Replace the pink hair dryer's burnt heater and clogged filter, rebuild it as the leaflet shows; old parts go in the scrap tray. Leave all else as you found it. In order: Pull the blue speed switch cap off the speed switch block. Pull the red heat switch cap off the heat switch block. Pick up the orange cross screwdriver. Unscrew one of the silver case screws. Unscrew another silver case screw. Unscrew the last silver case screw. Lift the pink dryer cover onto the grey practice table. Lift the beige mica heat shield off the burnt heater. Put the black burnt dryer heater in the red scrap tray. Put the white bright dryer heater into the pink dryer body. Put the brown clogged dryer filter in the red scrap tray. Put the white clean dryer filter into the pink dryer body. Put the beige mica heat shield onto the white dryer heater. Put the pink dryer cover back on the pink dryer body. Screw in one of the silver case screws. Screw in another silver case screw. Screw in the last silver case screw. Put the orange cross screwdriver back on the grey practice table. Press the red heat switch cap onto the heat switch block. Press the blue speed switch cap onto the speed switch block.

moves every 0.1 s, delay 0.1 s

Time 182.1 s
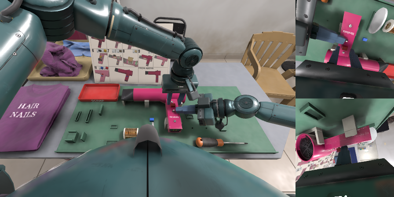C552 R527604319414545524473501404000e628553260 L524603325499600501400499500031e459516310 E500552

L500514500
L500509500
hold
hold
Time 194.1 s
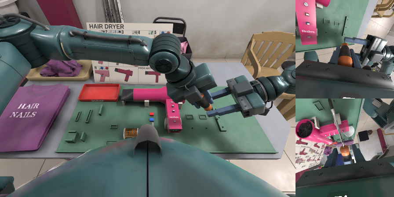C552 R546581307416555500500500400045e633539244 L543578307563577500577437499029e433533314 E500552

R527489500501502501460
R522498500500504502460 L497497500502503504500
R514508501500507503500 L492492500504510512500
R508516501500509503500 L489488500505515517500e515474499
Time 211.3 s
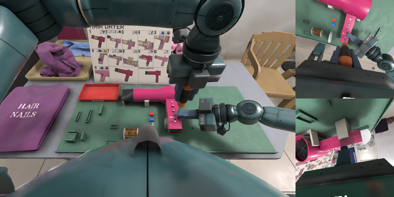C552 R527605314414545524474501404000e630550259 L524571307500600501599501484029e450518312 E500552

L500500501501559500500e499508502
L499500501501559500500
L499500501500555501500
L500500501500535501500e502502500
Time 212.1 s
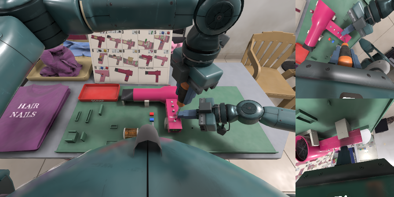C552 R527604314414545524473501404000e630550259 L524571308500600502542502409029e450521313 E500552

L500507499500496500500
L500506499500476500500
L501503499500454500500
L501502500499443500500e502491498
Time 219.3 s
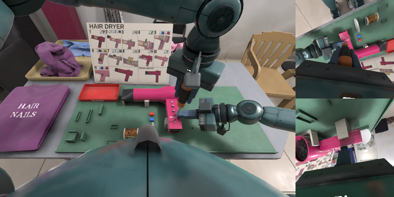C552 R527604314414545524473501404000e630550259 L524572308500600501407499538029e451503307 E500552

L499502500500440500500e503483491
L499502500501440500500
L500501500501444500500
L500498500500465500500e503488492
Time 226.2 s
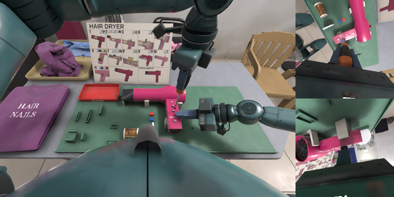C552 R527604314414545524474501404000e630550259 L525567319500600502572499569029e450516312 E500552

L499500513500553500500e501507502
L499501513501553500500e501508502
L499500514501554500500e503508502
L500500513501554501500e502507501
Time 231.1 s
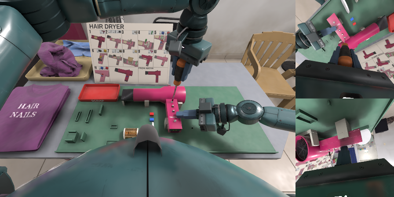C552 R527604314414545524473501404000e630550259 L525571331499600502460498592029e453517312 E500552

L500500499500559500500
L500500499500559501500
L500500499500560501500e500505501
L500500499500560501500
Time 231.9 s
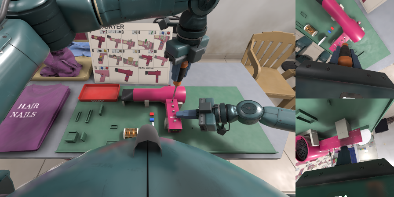C552 R527604314414545524473501404000e630550259 L524570330499600502598501521029e452522313 E500552

L500500500500559500500e499504501
L499500500500560500500
L499500501500560500500
L499501501500555501500e499502500
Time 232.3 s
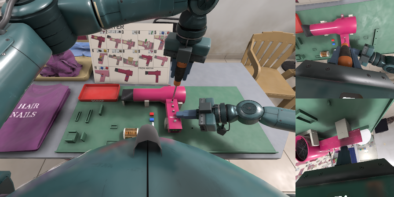C552 R527604314414545524473501404000e630550259 L524571330499600502584501446029e452525313 E500552

L500500501500534500500
L500499500500513500500
L500500500
hold
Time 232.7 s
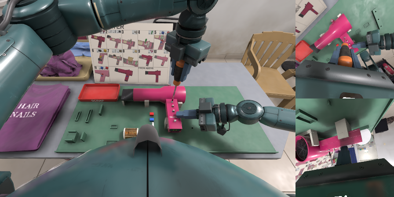C552 R527604314414545524473501404000e630550259 L524571330499600502564502423029e452524313 E500552

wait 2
L501503500
L501507500500496500500
L501506500500476500500
L501502500500454499500
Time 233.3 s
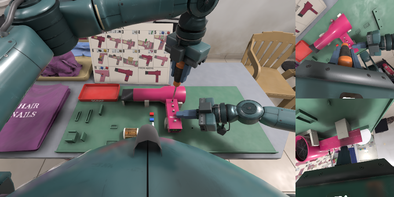C552 R527604314414545524473501404000e630550259 L524572330499600502575502433029e452525313 E500552

L501501500500443499500e500497500
L501501500500440499500
L501501500500440499500e500494499
L501501501500441499500
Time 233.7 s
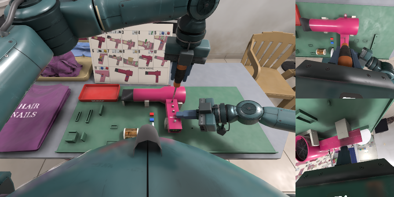C552 R527605314414545524473501404000e630550259 L525572330499600502599500514029e452524313 E500552

L501501501499441499500
L501501501499441499500e501494499
L501501501500440499500
L501501501500440499500
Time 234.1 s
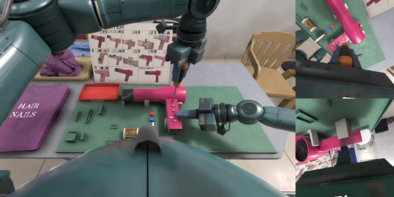C552 R527604314414545524473501404000e630550259 L525572330499600502561499579029e453521312 E500552

L500501501499441499500
L500501502499441499500e500494499
L500501501500441499500
L500501501500441499500
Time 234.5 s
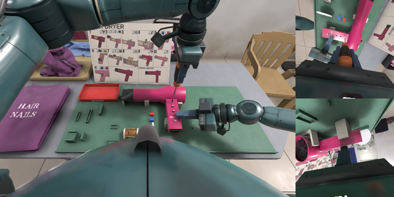C552 R527605314414545524474501404000e630550259 L525573331499600502477498597029e453519312 E500552

L500501501500440499500e499493498
L500501501499440499500
L500501501500441499500
L500501500500441499500e499492498
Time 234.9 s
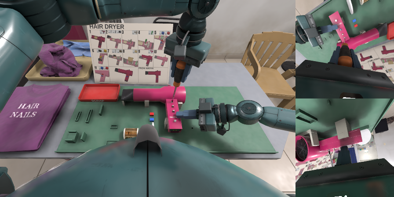C552 R527604314414545524473501404000e630550259 L525572331499600502410498544029e453517311 E500552

L499501500500441499500
L499501500500441499500
L500501500500441499500e500491497
L500500500500444499500
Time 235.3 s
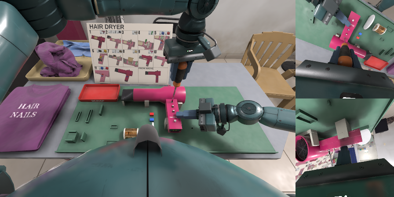C552 R527605314414545524473501404000e630550259 L524572331499600502414500449029e453513310 E500552

L500497500500465499500
L500494501500491500500
L500494501500523500500
L501498501500547500500e499506502
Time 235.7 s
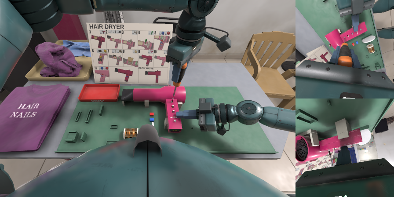C552 R527605314414545524474501404000e629550259 L524571331499600502424501436029e453512310 E500552

L501500501500557500500
L501500501500559501500e501507502
L500500501500559501500
L501500500500559501500
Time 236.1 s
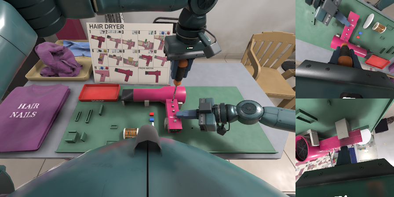C552 R527604314414545524474501404000e630550259 L524571331499600502400499506029e453515311 E500552

L501500500500559501500e501508502
L501500500500559501500
L501500500500559501500e500506501
L501500500500559500500
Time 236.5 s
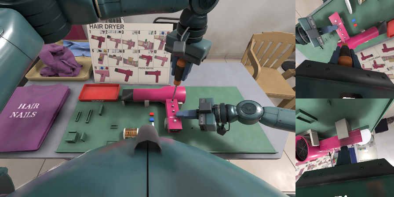C552 R527605314414545524473501404000e629550259 L525571331499600501441498581029e453519312 E500552

L500500499500559500500e499504501
L500500499500559501500
L500500500501560501500
L500501500500560500500e499504501
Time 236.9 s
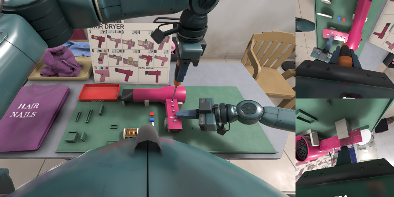C552 R527604314414545524473501404000e630550259 L525570330499600502525499597029e453521312 E500552

L500500499500559500500
L500500499500559501500
L499500499500559501500e500504501
L499500500500559500500
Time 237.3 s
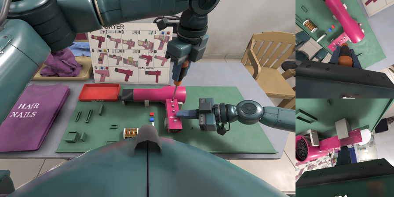C552 R527604314414545524473501404000e630550259 L525571330499600502591500542029e453523313 E500552

L499500500500560500500
L499500500500560501500e499503500
L500500500500559500500
L500500501500555500500
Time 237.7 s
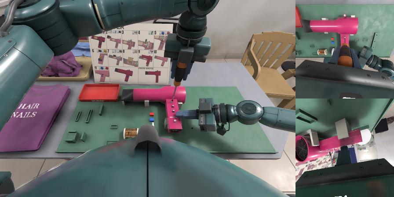C552 R527604314414545524473501404000e629550259 L524570330499600502585502447029e452525313 E500552

L500500501500535500500
hold
L500500500500502500500
hold
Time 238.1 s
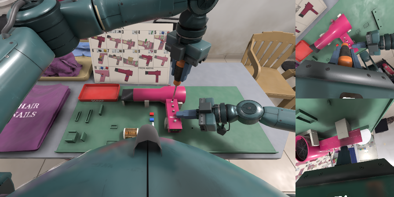C552 R527604314414545524473501404000e630550259 L524570330499600502564502424029e452526313 E500552

hold
L500504500e499498500
L500507500500496500500
L500505500500476500500
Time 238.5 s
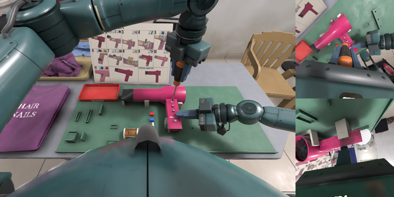C552 R527605314414545524474501404000e629550259 L524572330499600502566502425029e452526313 E500552

L500502500500454500500
L501501499500443500500e500496499
L501501499500440500500
L501501500499440500500
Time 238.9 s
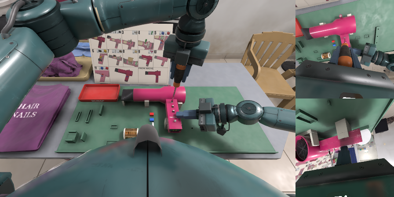C552 R527605314414545524474501404000e630550259 L524572330499600503600501492029e452525313 E500552

L501501500499441499500e500495499
L501501500499441499500
L502501500499441499500
L502501501499441499500e502496499
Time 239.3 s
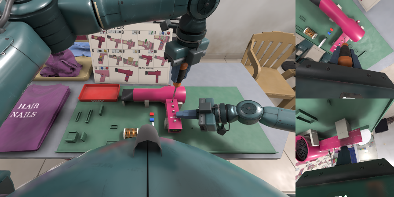C552 R527605314414545524474501404000e630550259 L525572330499600503577499564029e453523313 E500552

L501501501499441499500
L501501501499440499500
L501501501499440499500e501495499
L501501501499441499500
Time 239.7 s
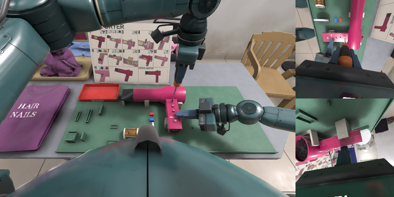C552 R527604314414545524474501404000e630550259 L525572330499600502499498600029e453520312 E500552

L500501501500441499500
L500501501500441499500e500495499
L500501502500441498500
L500501502500440498500e499494499
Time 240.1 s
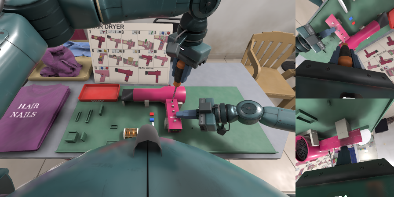C552 R527604314414545524474501404000e630550259 L525572331499600502416498554029e453518312 E500552

L500501501500440499500
L500501501500441499500e500492498
L499501501500441499500
L499501500500441498500e498491498
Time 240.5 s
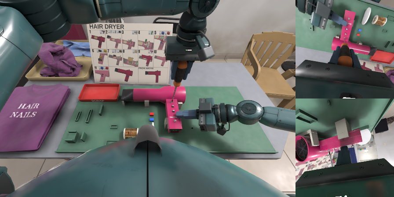C552 R527605314414545524473501404000e630550259 L524572331498600501402499480029e453515311 E500552

L499500500501445499500
L500497500501465499500
L500494501500491500500
L501494502500522500500
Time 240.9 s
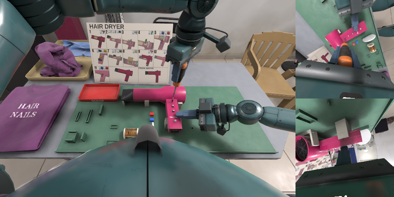C552 R527604314414545524474501404000e630550259 L524571331499600502432501426029e453512310 E500552

L501498501500547500500e500506502
L501500501500557501500
L501500501500559501500e502507502
L501500500500559501500
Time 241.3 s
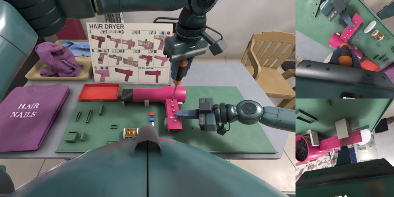C552 R527604314414545524474501404000e630550259 L524570331499600502400499494029e453515311 E500552

L501500499500559500500e500506502
L501500499500559500500
L501500500500559501500
L501500500500559501500e501505501
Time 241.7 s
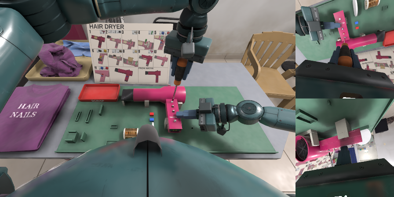C552 R527605314414545524473501404000e630550259 L525570331499600502432498573029e453519312 E500552

L501500499500559501500
L501500498500560500500
L500501499500560500500e499505501
L499500500500559501500
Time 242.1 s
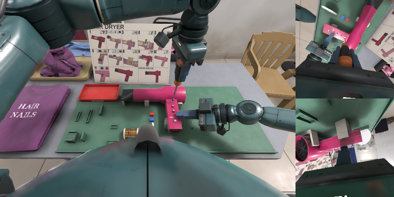C552 R527605314414545524473501404000e630550259 L525571330500600502503498600029e453521312 E500552

L499500499501559501500
L500500499500559500500e499503501
L499500500500559500500
L499500500500559501500
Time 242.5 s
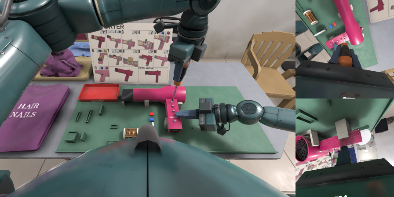C552 R527605314414545524474501404000e630550259 L525571330499600502579500561029e452523313 E500552

L499500499500560501500e499503500
L499500500500560500500
L499500501500559500500
L499500501500559500500e499503501
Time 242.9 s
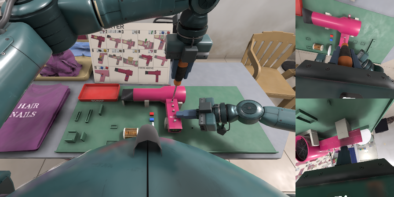C552 R527604314414545524473501404000e630550259 L524570330499600502594501467029e452525313 E500552

L499500501500555501500
L499500501501535500500
L500500500500513500500
hold
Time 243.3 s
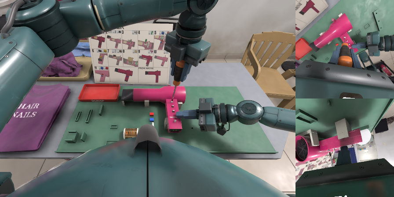C552 R527604314414545524474501404000e630550259 L524570330499600502564502423029e452526313 E500552

L501500500
hold
L501504500
L501507500500496500500
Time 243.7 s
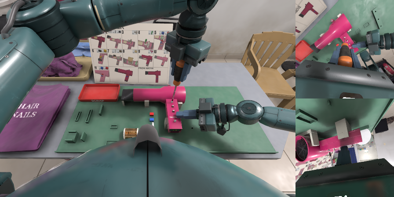C552 R527604314414545524474501404000e630550259 L524571330499600502564502423029e452526313 E500552

L501505500500476500500
L501502500500454499500e501496500
L501501500500443499500
L501501500500441499500
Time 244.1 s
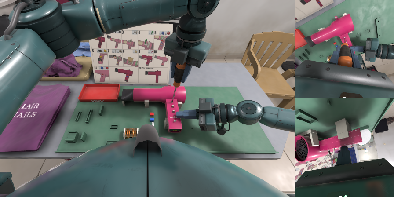C552 R527605314414545524474501404000e630550259 L524572330499600502591502460029e452526313 E500552

L501501501500440499500e500496499
L501501501499440499500
L501501501499441499500
L501501501500441500500e501495499
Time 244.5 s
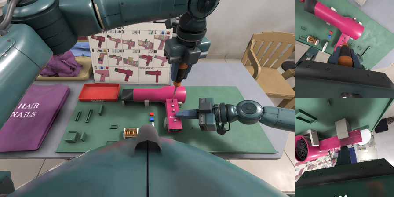C552 R527604314414545524473501404000e630550259 L525572330500600502583499555029e452524313 E500552

L501501501500441500500
L501501502500441499500
L500501502500440499500e499495499
L500501502500440499500
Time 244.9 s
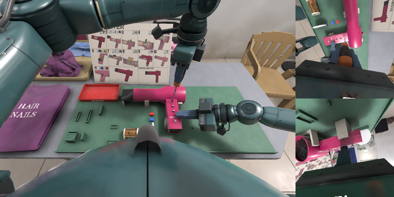C552 R527605314414545524473501404000e630550259 L525572331499600502521498598029e453522313 E500552

L500501501500441499500
L499501501500441499500e499494499
L499501501500441499500
L499501501500440499500
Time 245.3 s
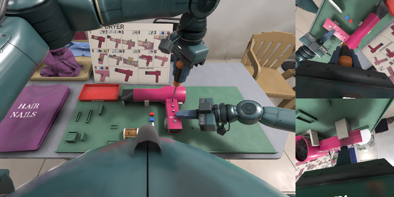C552 R527604314414545524473501404000e630550259 L525572331499600502430498571029e452519312 E500552

L499501501500440499500e500494499
L499501501500441499500
L500501500500441499500e500492498
L500501500500441499500
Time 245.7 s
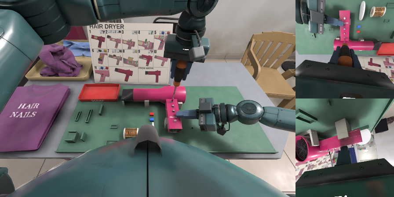C552 R527604314414545524474501404000e630550259 L524572331499600502400499501029e452517312 E500552

L500501500500441499500
L500500500500445499500e500492498
L500497500500465500500
L500494500500491500500
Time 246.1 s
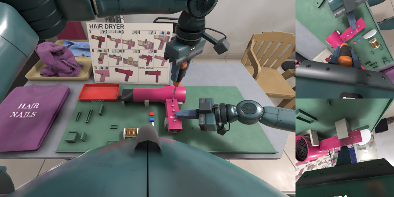C552 R527604314414545524474501404000e630550259 L524572331499600502431501428029e452514311 E500552

L500495501500522500500
L500498501500547500500e501505502
L501500501500557501500
L501500501500559501500
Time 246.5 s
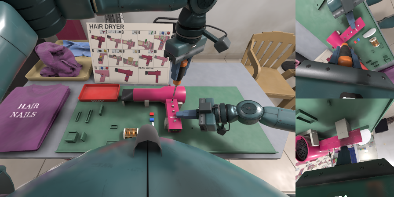C552 R527604314414545524474501404000e630550259 L524570331499600502407500462029e452515311 E500552

L501500500500559501500e502507502
L501500501500559500500
L502500500500559500500e501505501
L501500501500559501500
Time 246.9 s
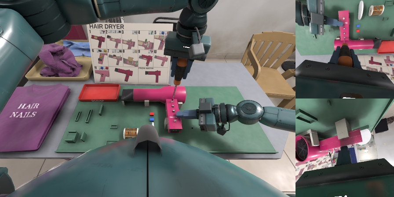C552 R527604314414545524473501404000e630550259 L525570331500600502412499547029e452519312 E500552

L501499500500560501500
L501500499500560501500e500505501
L500501499501559500500
L500500499500559500500e499503501
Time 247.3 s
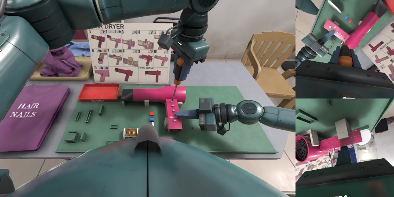C552 R527605314414545524474501404000e630550259 L525570331499600502481498598029e453521312 E500552

L500500500500559501500
L501500500500559501500
L500500499500559501500e500502500
L499500499500559500500
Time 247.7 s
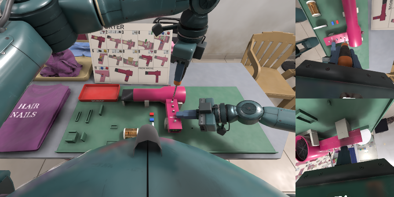C552 R527605314414545524473501404000e629550259 L525570330499600501564499577029e453523313 E500552

L499500500500559500500
L499500500500560500500e499503501
L500500500501560500500
L500500500501559501500
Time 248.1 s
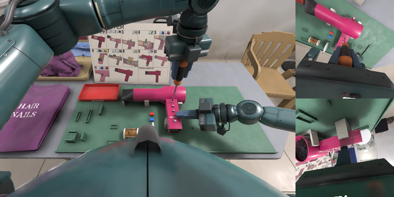C552 R527605314414545524474501404000e629550259 L525570330499600502600501499029e452525313 E500552

L499500500500559501500
L499500500500555501500e499501500
L499500500500535500500
L500500500500513500500
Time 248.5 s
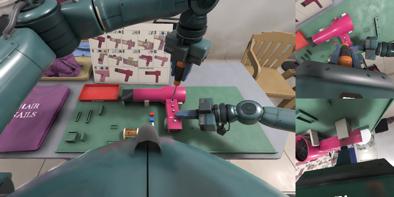C552 R527604314414545524473501404000e630550259 L524570330499600502566502425029e452525313 E500552

hold
hold
L500503500
L500507500500496500500
